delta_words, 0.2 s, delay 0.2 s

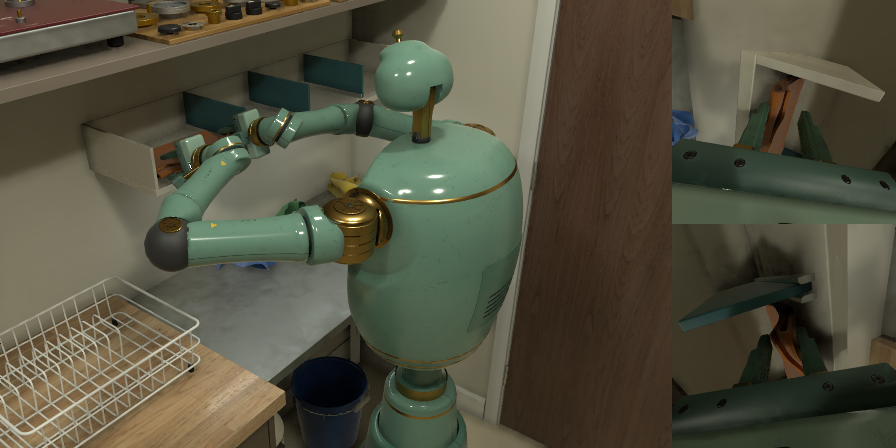R -279 608 1563, -75 34 57, 27 94 -21, 31. L -380 605 1392, -74 34 57, -27 -94 21, 36. Base. Camera 1919, 0 48 88, 100 1 0

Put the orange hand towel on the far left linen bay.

R up 1 tipaway 0 open 4 L right 13 down 1 near 11 tipaway 0
